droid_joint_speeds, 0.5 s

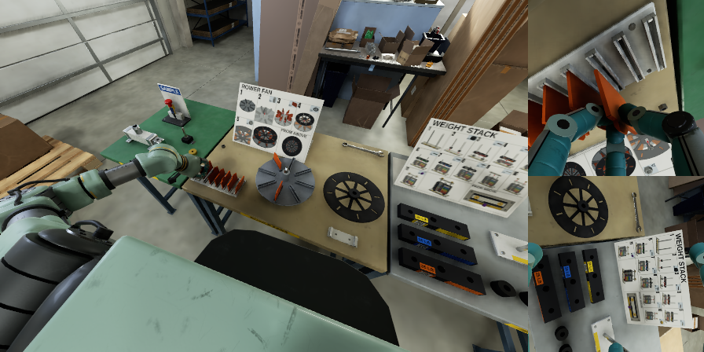R joints 2 79 41 118 -118 111 -151, 403 -448 445, 62 26 -74, 67 -66 33, 142, tips 0 -82 147, 71 41 147, -71 41 147. L joints 9 68 -27 109 62 -59 -43, 478 437 78, 56 -4 -83, 7 100 0, 0, tips 0 11 146, 6 -4 145, -5 -3 146. Torso joints 429. Base. Head 19 52. Camera 94 25 677, 57 20 -79, 33 -94 0

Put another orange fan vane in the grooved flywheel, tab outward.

[0.00, 0.00, -0.01, 0.00, 0.00, 0.00, 0.00, 0.00, 0.000, 0.000, 0.000, 0.000, 0.000, 0.000, 0.000, 0.000, 0.000, 0.38, -0.05, -0.08, 0.38, 0.34, -0.44, -0.03, 0.85, 0.000, 0.000, 0.000, -0.002, 0.001, -0.003, 0.001, 0.001, -0.003, -0.001, 0.000, 0.000, 0.000, 0.00, 0.00]
